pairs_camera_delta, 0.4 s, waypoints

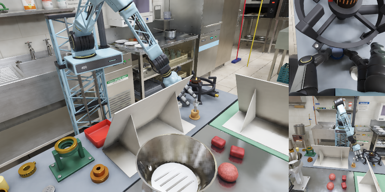R 213 -12 1167, 48 63 61, 54 33 -77, 34, tips 0 -27 175, 30 108 170, 0 30 178, -30 105 171. Camera 587, -5 -88 -48

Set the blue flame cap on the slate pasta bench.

position x=-40 y=-20 z=-26 rotation rx=+0.0 ry=+1.9 rz=+0.9 grip=-15 thumb thumb_x=+0 thumb_y=+26 thumb_z=-11 index index_x=+0 index_y=-5 index_z=+3 middle middle_x=+0 middle_y=-45 middle_z=-22 ring ring_x=+0 ring_y=-8 ring_z=+4
